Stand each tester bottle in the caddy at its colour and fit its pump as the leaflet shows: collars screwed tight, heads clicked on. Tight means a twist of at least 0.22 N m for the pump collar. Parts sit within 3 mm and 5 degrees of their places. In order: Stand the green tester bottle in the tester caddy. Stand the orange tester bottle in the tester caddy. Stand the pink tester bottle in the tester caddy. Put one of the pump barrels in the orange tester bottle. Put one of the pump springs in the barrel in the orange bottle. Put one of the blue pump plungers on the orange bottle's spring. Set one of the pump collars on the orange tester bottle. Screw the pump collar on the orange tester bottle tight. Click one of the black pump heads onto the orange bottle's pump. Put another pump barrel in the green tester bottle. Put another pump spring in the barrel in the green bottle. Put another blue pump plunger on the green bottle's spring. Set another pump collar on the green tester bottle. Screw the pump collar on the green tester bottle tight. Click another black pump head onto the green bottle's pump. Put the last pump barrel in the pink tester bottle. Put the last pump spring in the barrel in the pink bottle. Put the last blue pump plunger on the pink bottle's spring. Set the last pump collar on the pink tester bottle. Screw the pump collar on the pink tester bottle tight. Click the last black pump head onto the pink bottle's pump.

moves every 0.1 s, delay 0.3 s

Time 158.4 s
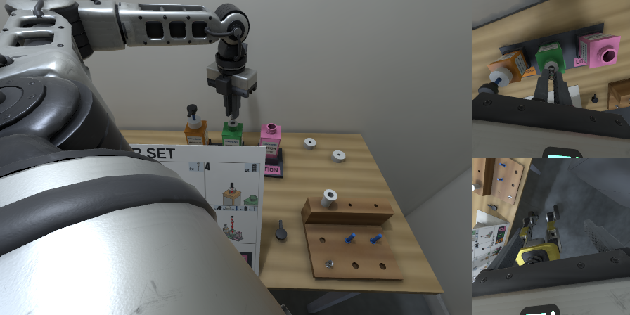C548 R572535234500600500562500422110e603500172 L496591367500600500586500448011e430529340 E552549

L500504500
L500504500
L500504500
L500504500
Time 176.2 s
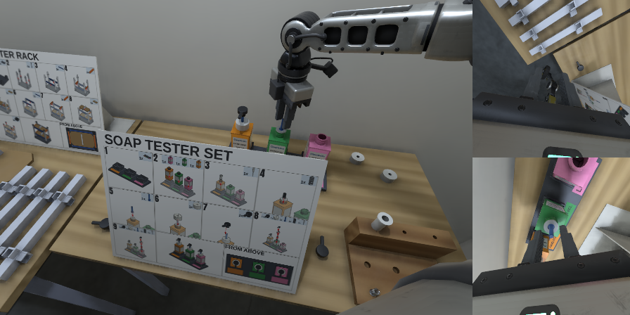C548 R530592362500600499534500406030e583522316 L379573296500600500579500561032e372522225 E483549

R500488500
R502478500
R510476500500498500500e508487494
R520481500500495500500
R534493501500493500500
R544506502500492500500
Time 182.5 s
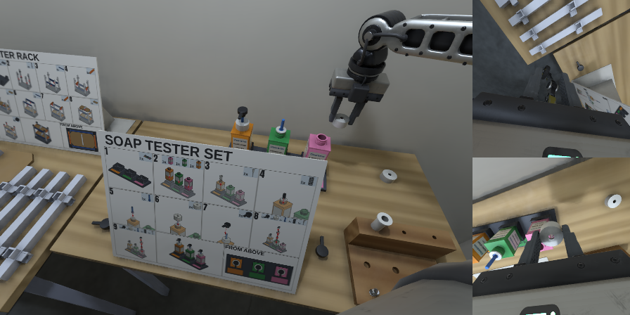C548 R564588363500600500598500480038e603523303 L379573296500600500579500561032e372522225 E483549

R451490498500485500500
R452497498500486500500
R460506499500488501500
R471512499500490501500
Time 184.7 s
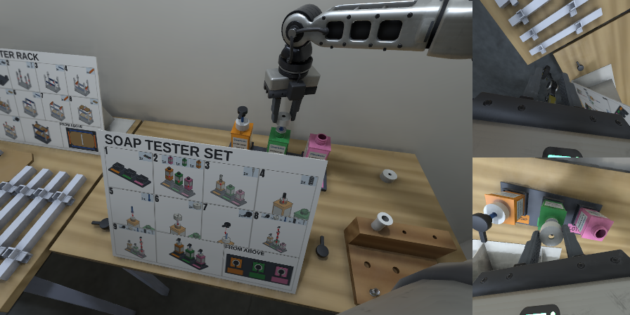C548 R529590362500600500598500517038e584522316 L379573296500600500579500561032e372522225 E483549

R500504500
R500504500
R500504500
R499504500
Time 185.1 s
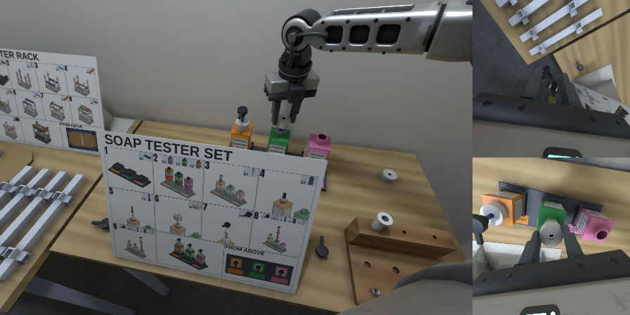C548 R530592362500600500598500517038e584522316 L379573296500600500579500561032e372522225 E483549

R499505500
R500505500
R501504500
R500503501
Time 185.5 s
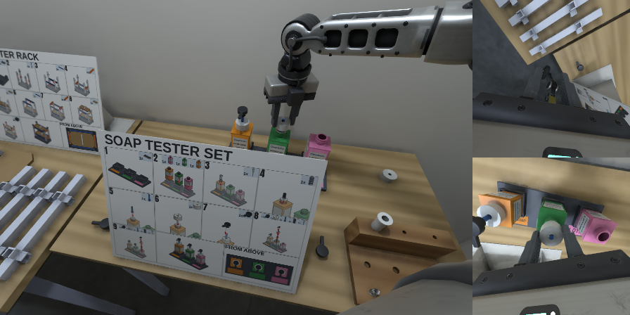C548 R529593362500600500598500517038e584523316 L379573296500600500579500561032e372522225 E483549

R500503501
R500502500
R500502500
R500502500
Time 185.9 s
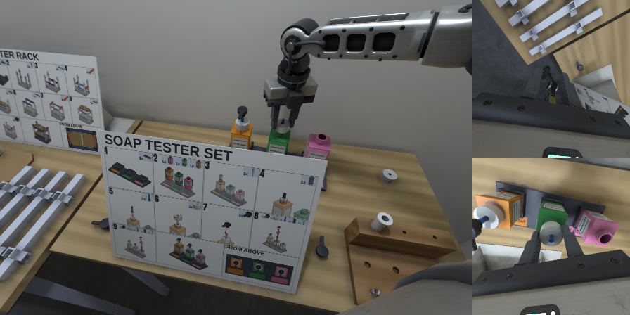C548 R530595362500600500598500517038e583524316 L379573296500600500579500561032e372522225 E483549

R500502500
R500502500
R500502500
hold
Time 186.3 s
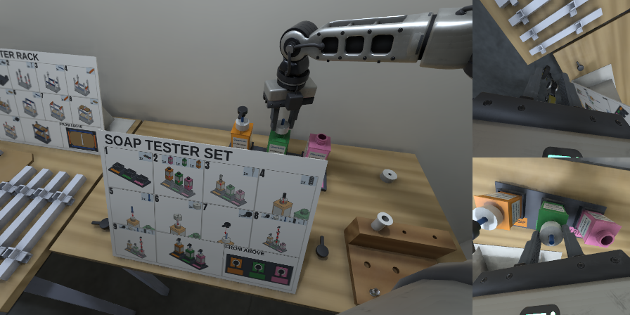C548 R530596362500600500598500517038e583524316 L379573296500600500579500561032e372522225 E483549

hold
R500502500499513500500
R500502500499527500500
R500502499500539500500e499496500
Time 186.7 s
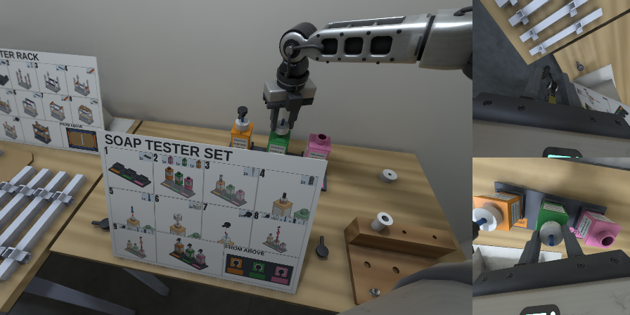C548 R530597362500600500598500517038e583524316 L379573296500600500579500561032e372522225 E483549

R500502499500548500500
R500502499500552500500
R500502500500553500500
R500502500500553500500
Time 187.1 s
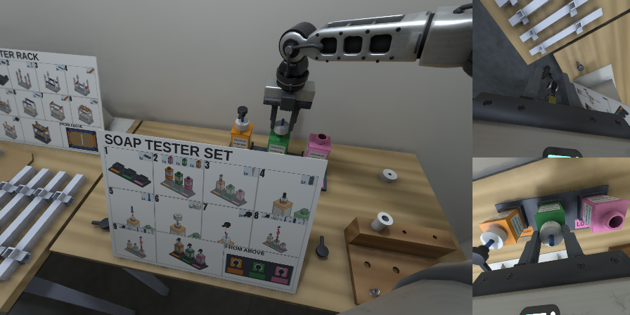C548 R530596362500600500593500463038e582523317 L379573296500600500579500561032e372522225 E483549

R500503500500552500500e499497500
R500503500500552500500
R500503500500552500500
R500503500500553500500
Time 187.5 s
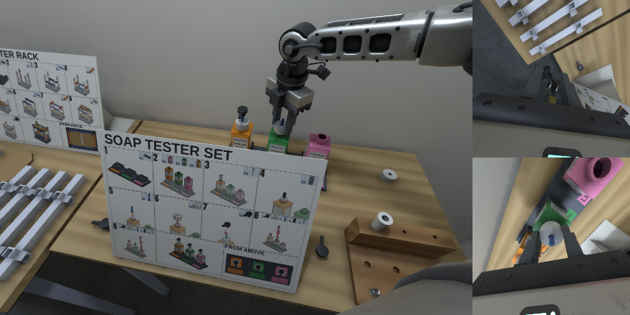C548 R530597362500600500538500408038e582522317 L379573296500600500579500561032e372522225 E483549

R500503500500553500500
R500503500500552500500e499496500
R500503500501552500500
R500503500500553499500
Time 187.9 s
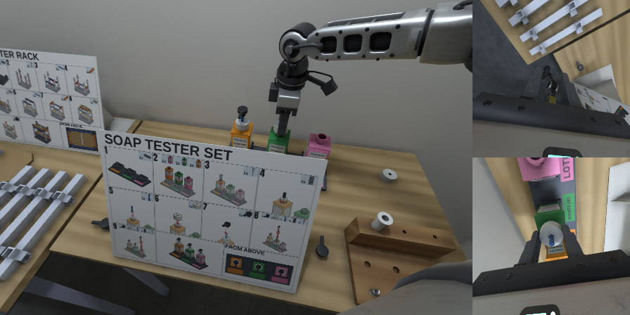C548 R530597362500600499461499408038e582522317 L379573296500600500579500561032e372522225 E483549

R500503501500553500500
R500503501500552500500
R500503501500552500500
R500503501500553499500e496494501
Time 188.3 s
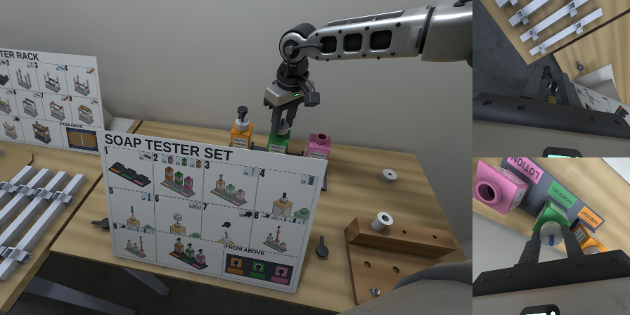C548 R530597362500600499407500463038e582521317 L379573296500600500579500561032e372522225 E483549

R500503501500553499500
R501503501500552500500
R501503500500552500500
R501503500500553499500
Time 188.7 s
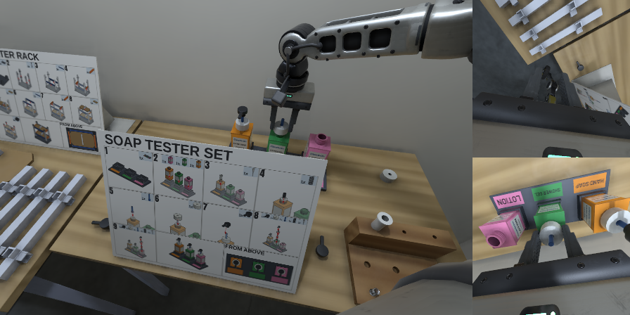C548 R529597362500600499409500541038e581519317 L379573296500600500579500561032e372522225 E483549

R501503500500553499500
R501503500500552499500
R501503500500551500500e497496501
R501503500499542500500
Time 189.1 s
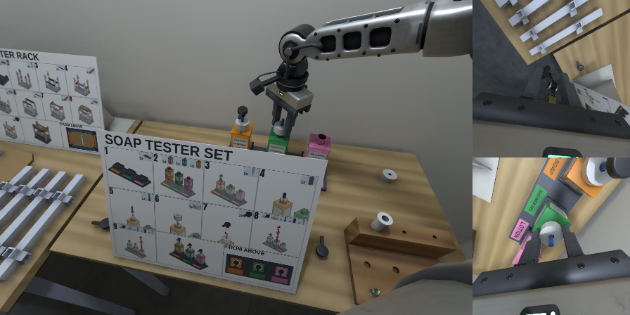C548 R529597362500600500465500594038e581519317 L379573296500600500579500561032e372522225 E483549

R501503500499530500500
R501503500500516500500
hold
hold
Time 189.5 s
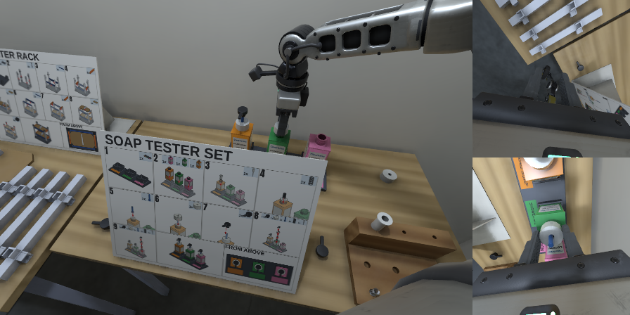C548 R529598362500600500526500597038e580517317 L379573296500600500579500561032e372522225 E483549

R500500500
hold
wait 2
R501502500500499500514
R501502500500496500508
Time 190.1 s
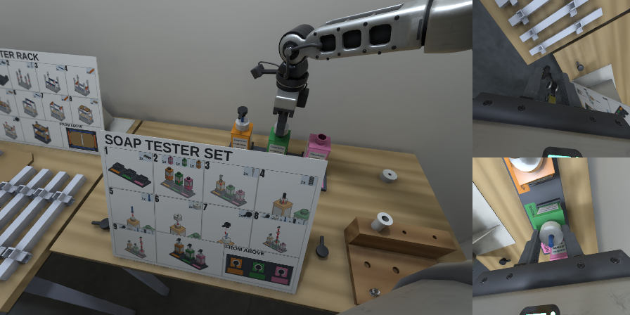C548 R529598362500600500530500595038e580517317 L379573296500600500579500561032e372522225 E483549

R501502500500486500500
R500500500500473500500
R500500500500460500500
R500500500500452500500
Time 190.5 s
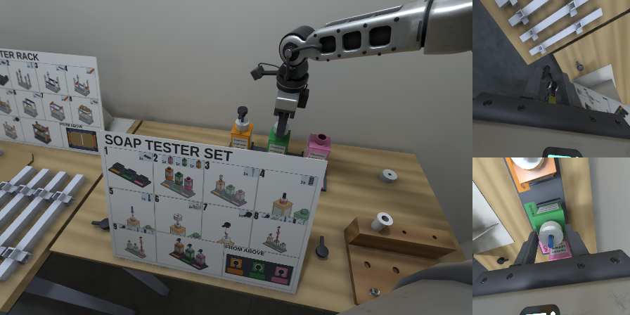C548 R530598362500600500520500598046e580518317 L379573296500600500579500561032e372522225 E483549

R500500500500448500500
R500500500500447500500
R500500500500447500500e500500500
R500500500500448500500
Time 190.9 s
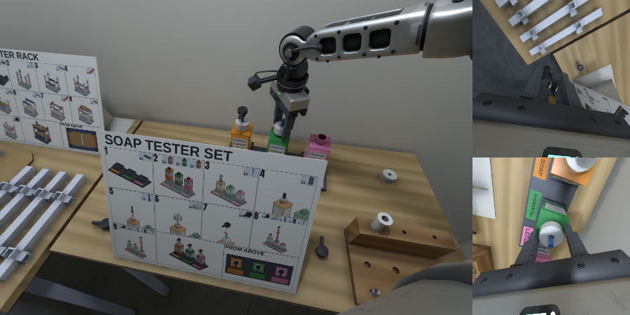C548 R530598362500600500453500588046e581520317 L379573296500600500579500561032e372522225 E483549

R500500500500448500500
R500501500500447500500
R500500500500447500500
R500500500500448500500
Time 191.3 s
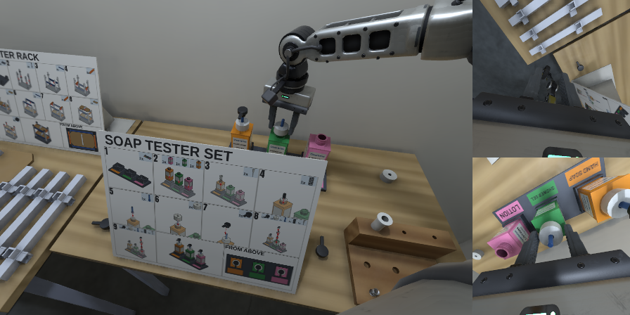C548 R530598362500600500407500537046e581520317 L379573296500600500579500561032e372522225 E483549

R500500500500448500500e500500500
R500500500500447500500
R500500500500447500500
R500501500500447500500
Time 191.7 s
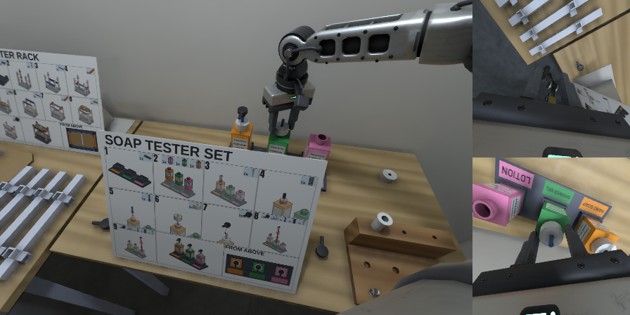C548 R530598362500600500409500459046e582522317 L379573296500600500579500561032e372522225 E483549

R500500500500447501500
R500500500500448500500
R500500500500448500500e500501500
R500500500500447500500
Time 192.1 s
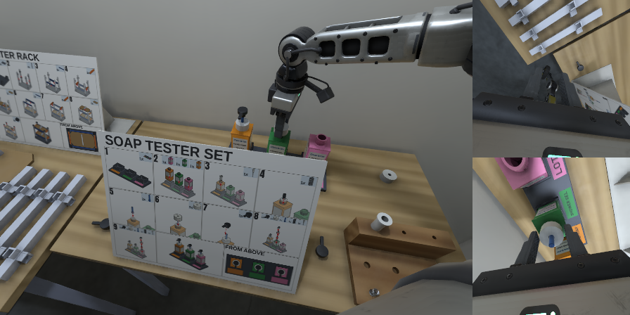C548 R530599362500600500477500403046e582523317 L379573296500600500579500561032e372522225 E483549

R500500500500447500500
R500500499499448500500
R500500500499448500500e498499501
R500500501500449500500
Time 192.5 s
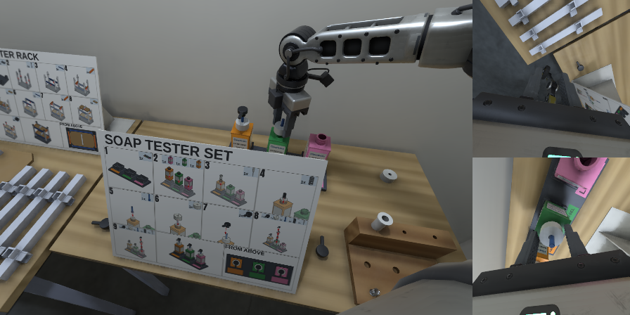C548 R530598362500600500554500416046e583524317 L379573296500600500579500561032e372522225 E483549

R500499500500458500500
R500500500500470500486
R500500500500483500500
R500500500500496500500
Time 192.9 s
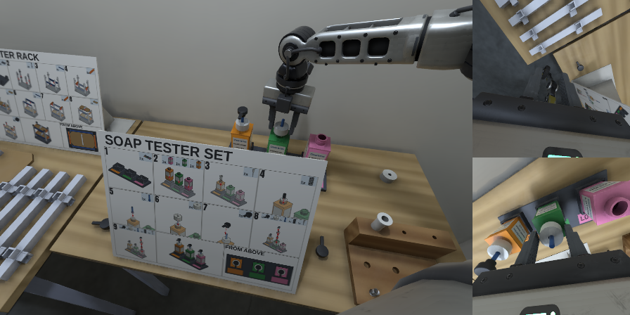C548 R530598362500600500594500467046e582524317 L379573296500600500579500561032e372522225 E483549

R500500500500512500500
R500500500500527500500
R500501500500540500494
R500501500500549500500e499496500
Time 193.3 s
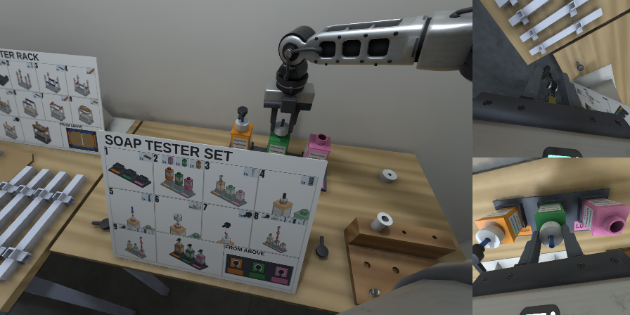C548 R530598362500600500598500480037e583525317 L379573296500600500579500561032e372522225 E483549

R500501500500552500500
R500501500500553500500
R500501500500553500500
R500501500500553500500
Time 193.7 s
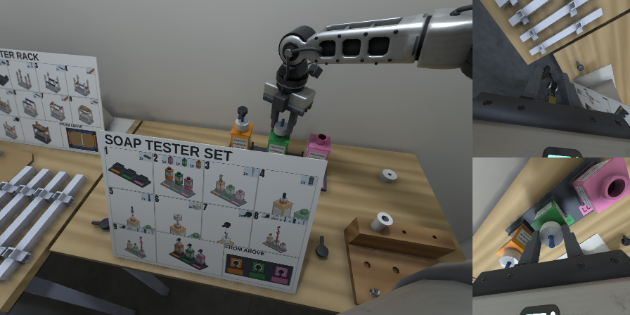C548 R530598362500600500563500422037e582523317 L379573296500600500579500561032e372522225 E483549

R500501500500553499500
R500501500500553499500e497495501
R500501500500553500500
R500501500501553500500
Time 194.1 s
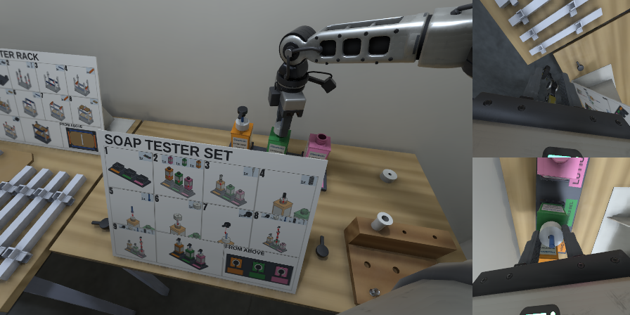C548 R530598362500600499487499401037e582523317 L379573296500600500579500561032e372522225 E483549

R500501500500553500500
R500501500500553500500
R500501500500554499500
R500501500500554499500e497496501
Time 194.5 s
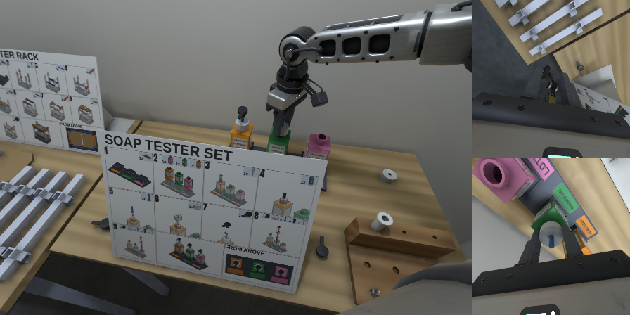C548 R530598362500600500426500433037e582522317 L379573296500600500579500561032e372522225 E483549

R500501500500553500500
R500501500500553500500
R500501500500553499500
R500501500500553499500e496494501
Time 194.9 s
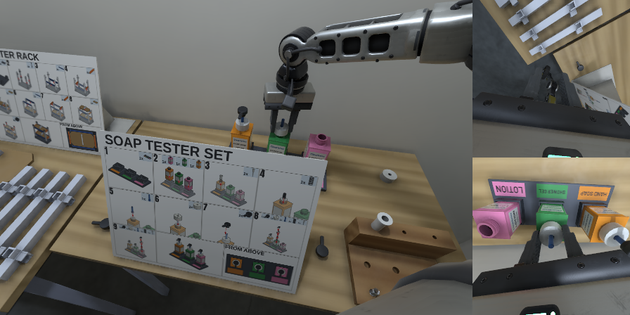C548 R530599362500600500400500509037e582522317 L379573296500600500579500561032e372522225 E483549

R500501500500553500500
R500501500500553500500
R500501500499553500500
R500501500499551500500
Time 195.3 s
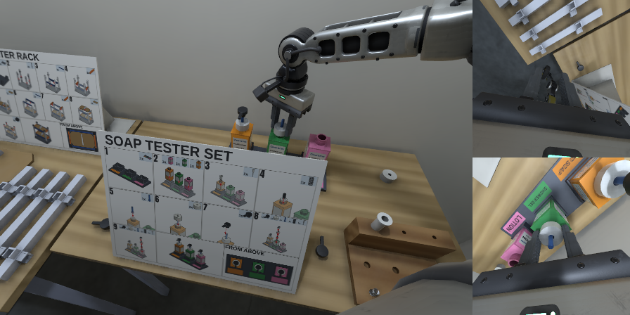C548 R530599362500600500446500584037e581520317 L379573296500600500579500561032e372522225 E483549

R500501499500542500500
R500501499500530500500
R500501500499516500500
R500501500499506500500
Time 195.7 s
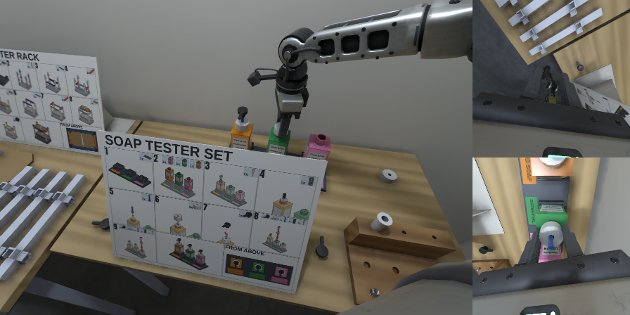C548 R530599362500600500516500599037e580519317 L379573296500600500579500561032e372522225 E483549

hold
hold
hold
R500501500500498500514
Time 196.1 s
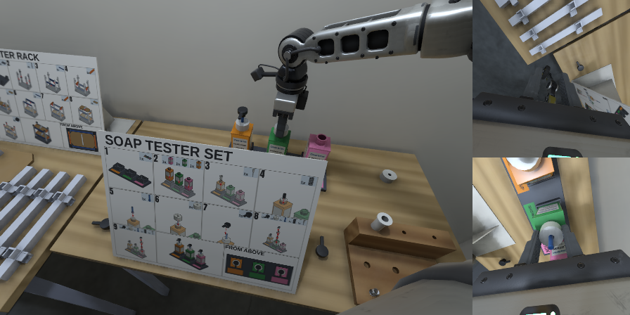C548 R530599362500600500531500595037e580519317 L379573296500600500579500561032e372522225 E483549

R500501500500495500509e500497499
R500501500500485500500e499498500
R500499500500473500500
R500499500499460500500
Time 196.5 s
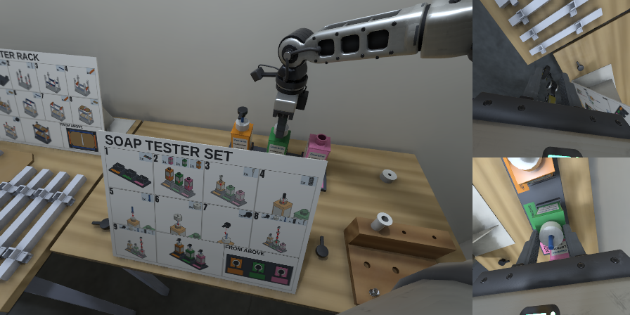C548 R530599362500600500529500596049e580519317 L379573296500600500579500561032e372522225 E483549

R500500500499451500500
R500500500500448500500
R500500500500448500500
R500500500500448501500e501502500
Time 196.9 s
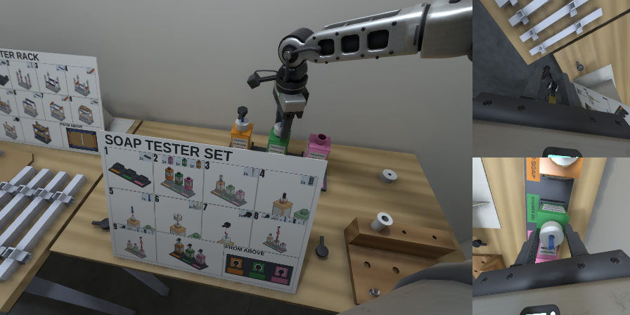C548 R530599362500600499471501596046e580520317 L379573296500600500579500561032e372522225 E483549

R500501501500447501500
R500500500500447500500
R501500500500448500500
R500500500500448500500
